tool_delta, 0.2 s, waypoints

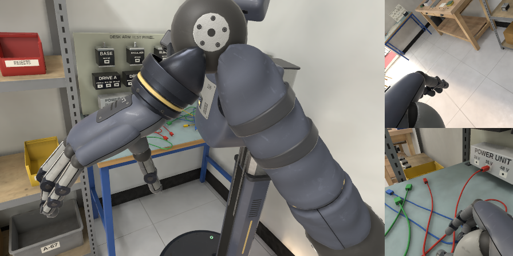R -122 597 1240, -19 76 -62, -96 -1 28, 14, tips 15 27 124, 15 67 126, 6 44 74, -10 40 66, -21 39 59. L -87 225 248, 0 100 0, 97 0 22, 96, tips 15 12 123, 21 -106 124, 4 -106 125, -13 -107 122, -28 -104 102. Base. Camera 666, 4 46 89, 100 -9 0

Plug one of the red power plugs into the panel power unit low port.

R499482503513501486501t500500499i500500500m500500499r500500500l501500500 L500500500 B500500500
